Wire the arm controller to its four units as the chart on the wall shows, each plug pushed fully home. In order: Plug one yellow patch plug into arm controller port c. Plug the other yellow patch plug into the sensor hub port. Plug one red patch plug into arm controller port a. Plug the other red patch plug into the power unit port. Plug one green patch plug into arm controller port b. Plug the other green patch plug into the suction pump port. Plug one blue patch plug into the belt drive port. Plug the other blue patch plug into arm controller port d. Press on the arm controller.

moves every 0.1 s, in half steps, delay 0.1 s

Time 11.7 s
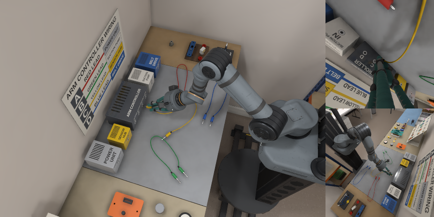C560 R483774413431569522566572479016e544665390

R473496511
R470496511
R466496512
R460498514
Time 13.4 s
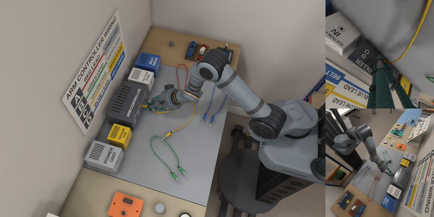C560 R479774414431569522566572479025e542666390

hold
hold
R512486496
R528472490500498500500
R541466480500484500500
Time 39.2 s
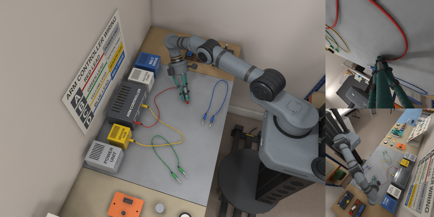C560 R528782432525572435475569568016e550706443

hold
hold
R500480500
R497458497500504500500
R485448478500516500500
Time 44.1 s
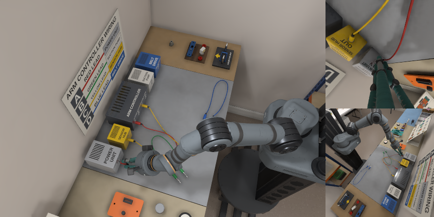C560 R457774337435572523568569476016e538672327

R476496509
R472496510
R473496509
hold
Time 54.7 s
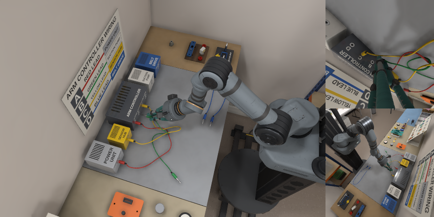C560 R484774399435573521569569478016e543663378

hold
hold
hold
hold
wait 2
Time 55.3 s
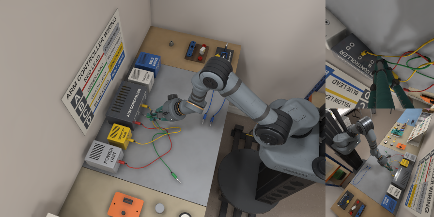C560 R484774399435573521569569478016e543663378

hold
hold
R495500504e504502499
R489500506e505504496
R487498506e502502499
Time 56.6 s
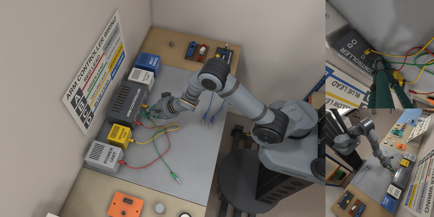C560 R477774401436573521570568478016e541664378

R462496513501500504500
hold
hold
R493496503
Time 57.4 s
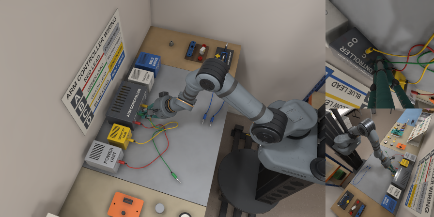C560 R474774402435573521569569478016e540665378

hold
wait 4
R504500499500500500510
hold
hold
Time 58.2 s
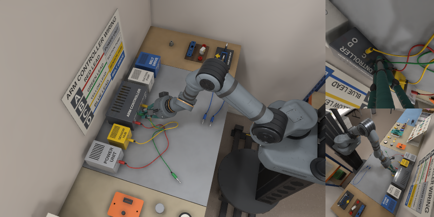C560 R474774402434573521569569478018e540665378

hold
hold
hold
R512484496
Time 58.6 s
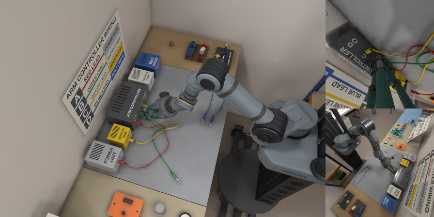C560 R475774402435573521569569477026e541665378

R525470490500496500500
R532466476500482500500
R531472465499466498500
R527482457499454496500
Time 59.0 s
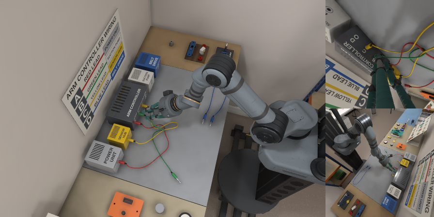C560 R480768398433573515571569484026e545659378

R522488454500448497500
R520494451499446498500
R517498448497446497500
R517498448497446497500
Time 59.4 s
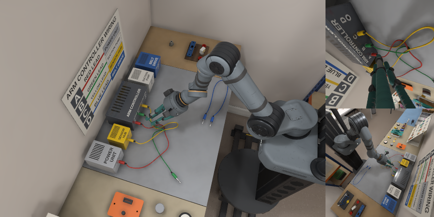C560 R485765388433574490573567513026e548654386

R518500449497444497500
R518502449497444497500
R517502451499444498500
R517504451499446498500
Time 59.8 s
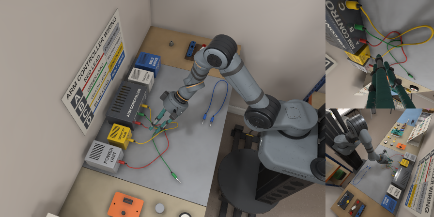C560 R489765377444575465563566541026e547654393

R517504451500446497500
R517504451502446499500
R518504452502446499500
R518504452502446499500
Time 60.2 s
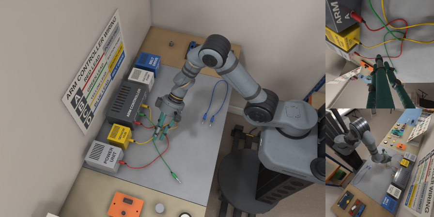C560 R492766367464577447542564564026e543656396

R516504453502446499500
R516502453502448499500
R516504453502448499500
R518504455500448500500
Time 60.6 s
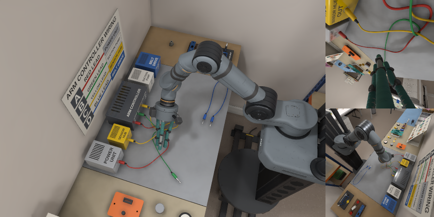C560 R496766356489578438514563577026e537660393

R516506456500448500500
R515506457503448500500
R516508456503448500500
R516510456501448502500
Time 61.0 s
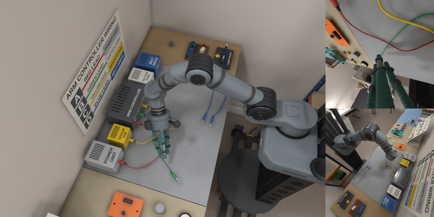C560 R500768347514579440482561577026e531666385

R515514457501450502500
R513518462501454502500
R512522464501462502500
R509526472501476502500
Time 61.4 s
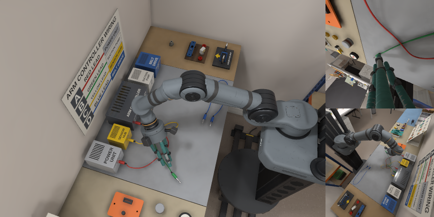C560 R503771337534580450455560566026e525675374

R505528481500488500500
R501518492
hold
hold
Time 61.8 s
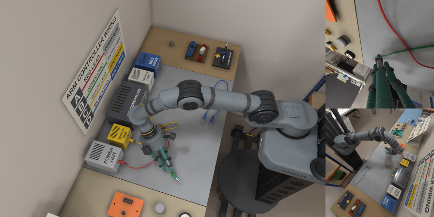C560 R504776334539580454450560562026e523681369

hold
R500500500
hold
hold
R514510489489500493500
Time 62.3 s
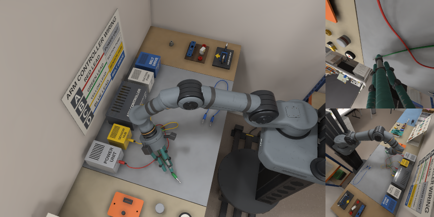C560 R504776334538580453450560562026e523681369

R525522477480500485500
R521528478486500488500
R512526486
R508518491
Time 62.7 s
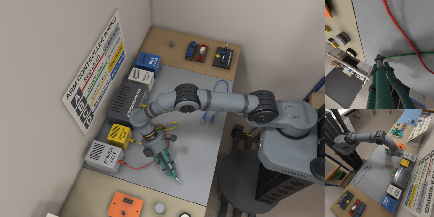C560 R508780330544572447454569556026e521688370

R505512496500502500482
hold
R500504500500500500500
R500502500
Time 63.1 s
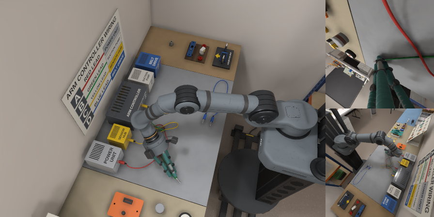C560 R509783329544572446455569556018e521690370

hold
hold
hold
hold
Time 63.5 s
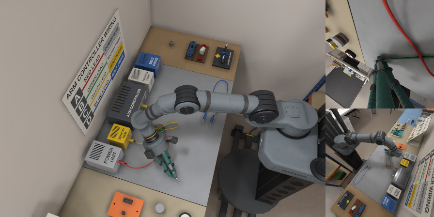C560 R509783329544572446454569556016e520690370

hold
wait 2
R500480500
R501460504500504500500
R499448521500516500500
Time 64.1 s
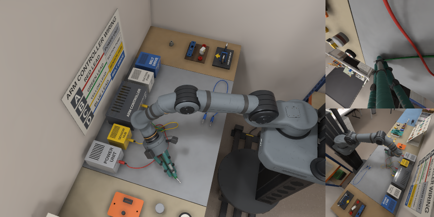C560 R509781329544572446454569556016e521689370

R500450541500530500500
R499460560499540498500
R498472568499546498500
R496482572499550498500
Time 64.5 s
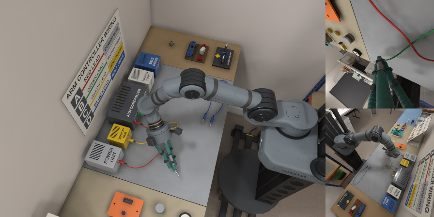C560 R509771338531573439467569564016e526674379

R498490574500550500500
R498494574500548500500
R497496577500548500500
R497498577500548497500
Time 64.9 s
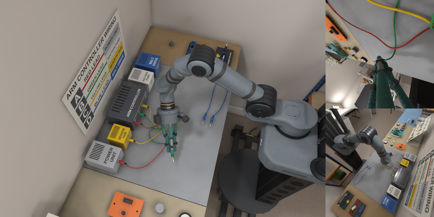C560 R508768354505572431493569572016e534665396

R497498577500548497500
R497496577500548500500e542482546
R497496577500550500500
R496498575502550499500
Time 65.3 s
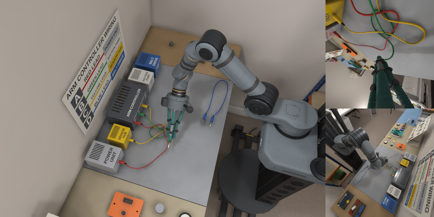C560 R507768372480572433521570569016e543661409

R497500579502548499500
R498498581500548500500
R497498579500550500500
R497498579500550500500
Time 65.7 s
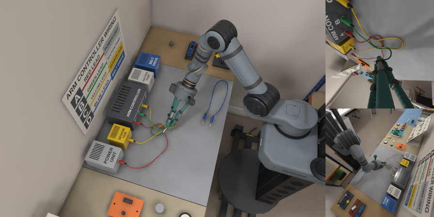C560 R506767389457572446545569556016e552658417

R498498581502548499500
R498496581502548499500
R498498581500550500500
R500498580500550500500
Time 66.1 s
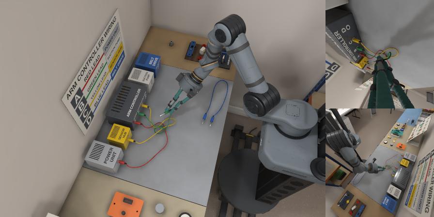C560 R506766407440572466563569536016e559656422

R500498582503550500500
R500500582503550500500e514498486
R498502581502550499500e506502482
R493506580502550499500e495508484
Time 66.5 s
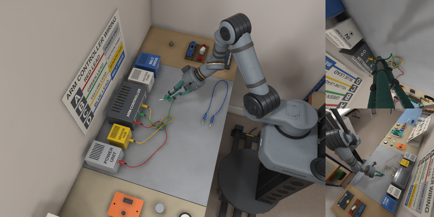C560 R506766425431572491571570509016e564656422

R489512578502548499500e486516483
R484522572502542499500e479524484
R478526559502534499500
R476528537502522499500
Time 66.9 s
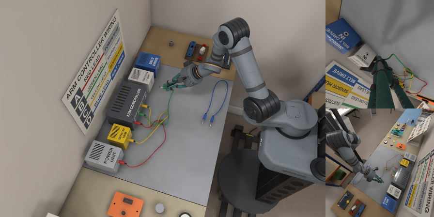C560 R503769442433572515570569484016e561659419

R478526520
R485514507501502502500
hold
hold
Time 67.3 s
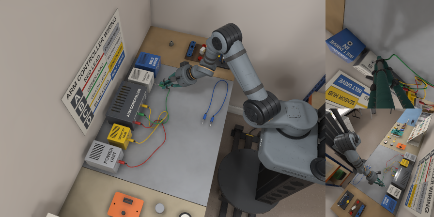C560 R499774448434572522569569477016e557664419

hold
hold
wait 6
R494500502
R490500503
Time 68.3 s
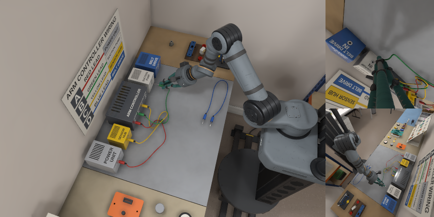C560 R499774448434572522568569477016e557664419

R487502503
R485500504
R481500505
R478498508
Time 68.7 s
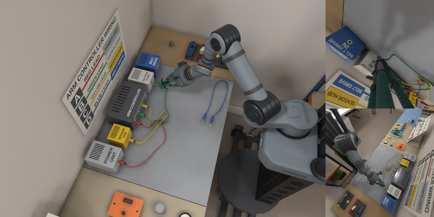C560 R496774448434572522568569477016e556665419

R478498508
R478498508
R473498509
R473498509
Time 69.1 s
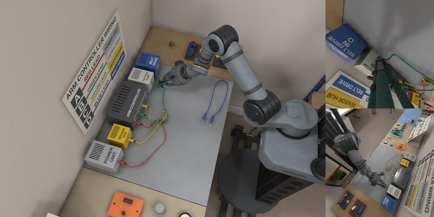C560 R492774449435573522569569477016e553665418

R469496509
R464496513
R472498510
R482496507
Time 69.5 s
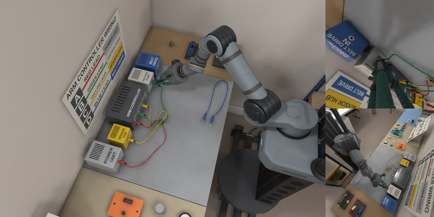C560 R489774451436574521570567476016e551666418

R493498503
R503500500
R504500499503500503500
hold
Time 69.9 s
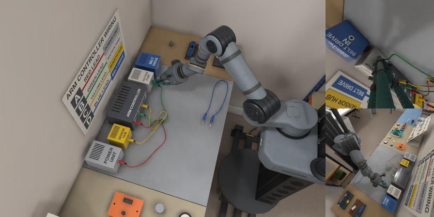C560 R489774450435572522569569477016e552666418

hold
hold
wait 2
R504500499500500500510
hold
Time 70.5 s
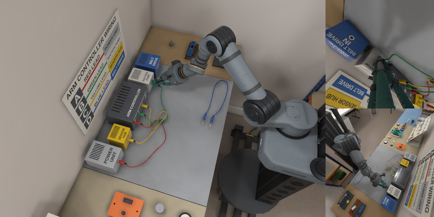C560 R489774450434572522568569477016e552666418

hold
hold
hold
hold
R512486496
